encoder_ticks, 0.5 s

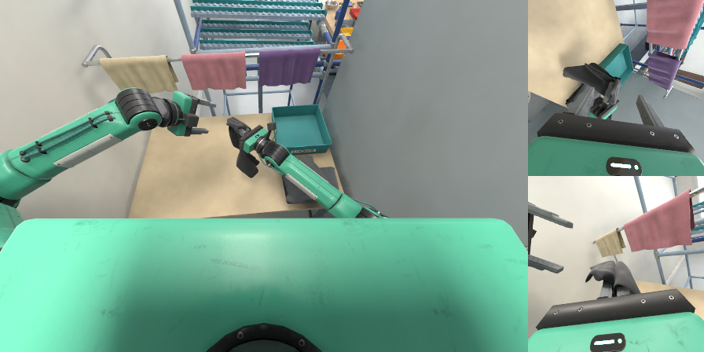R joints 23 13 -50 94 -160 1 -162, 612 112 392, 63 76 12, 77 -61 -20, 4. L joints 50 61 -57 128 55 -54 -62, 562 188 473, 58 -47 -67, 54 -39 74, 80. Torso joints 929. Base. Head 0 62. Camera 120 2 900, 47 0 -88, 0 -100 0
2310,2199,1475,3115,225,2061,200,4,2622,2742,1400,3500,2672,1432,1340,80,929,0,0,2048,2047,2754

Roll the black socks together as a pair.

2315,2203,1466,3107,294,2036,267,0,2622,2742,1400,3500,2672,1432,1340,80,929,0,0,2048,2047,2753
